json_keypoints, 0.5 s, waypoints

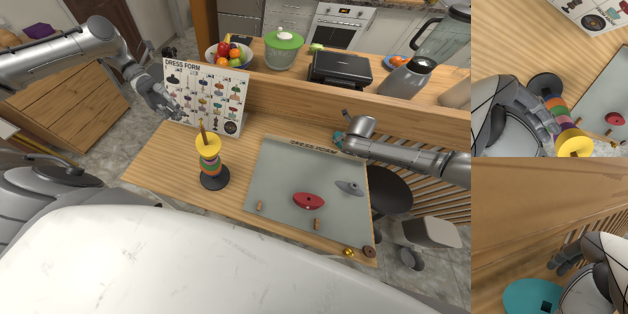R 749 -346 32, 26 15 -95, 51 -86 0, 94, tips 10 -4 134, 25 106 136, 7 106 135, -11 43 72. L 432 314 300, -35 -93 -10, -7 -8 99, 27, tips 14 -24 135, 25 -68 137, 7 -66 137, -11 -43 72. Base. Camera 121 22 656, 49 16 -86, 31 -95 0
{"right": {"points": [718.4, -363.5, 146.9, 720.3, -296.7, 32.1, 778.4, -394.9, 32.5], "thumb": [9.6, -4.1, 134.0], "index": [25.4, 106.3, 135.6], "middle": [6.6, 106.2, 135.0], "ring": [-10.7, 43.4, 71.6]}, "left": {"points": [473.1, 426.0, 312.0, 430.0, 312.1, 323.1, 433.3, 315.9, 276.5], "thumb": [14.1, -23.8, 134.7], "index": [24.9, -67.6, 136.6], "middle": [6.5, -66.1, 136.7], "ring": [-10.7, -43.4, 71.6]}, "base": [0.0, 0.0, 0.000]}

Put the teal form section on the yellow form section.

{"right": {"points": [717.6, -364.6, 134.1, 719.9, -297.8, 19.3, 778.0, -396.0, 20.0], "thumb": [9.8, -4.3, 134.0], "index": [25.4, 105.7, 135.6], "middle": [6.6, 106.3, 135.1], "ring": [-10.7, 43.8, 71.5]}, "left": {"points": [473.1, 425.9, 312.0, 429.9, 312.0, 323.2, 433.3, 315.8, 276.5], "thumb": [13.8, -24.0, 134.7], "index": [24.9, -67.1, 136.6], "middle": [6.5, -65.9, 136.6], "ring": [-11.2, -43.4, 71.5]}}
